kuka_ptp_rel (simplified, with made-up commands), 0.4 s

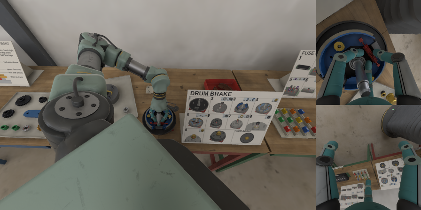R joints -10 122 25 109 -92 110 84, 363 -405 460, 0 0 -100, 0 100 0, 142, tips 0 -82 147, 71 41 147, -71 41 147. L joints 72 69 -105 119 -111 74 -111, 299 296 79, -24 -26 -93, -67 -65 36, 27, tips 0 21 147, 18 -10 147, -19 -11 147. Torso joints 497. Base. Head 48 54. Camera 74 54 682, 39 44 -81, 74 -67 0

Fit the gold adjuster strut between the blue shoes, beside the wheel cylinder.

L: PTP_REL {A1 0.44, A2 0.28, A3 0.13, A4 0.50, A5 0.05, A6 0.54, A7 0.03}
L: GRIP(26.4)
L: SET_middle({middle_x 0.5, middle_y 1.0, middle_z 0.6})
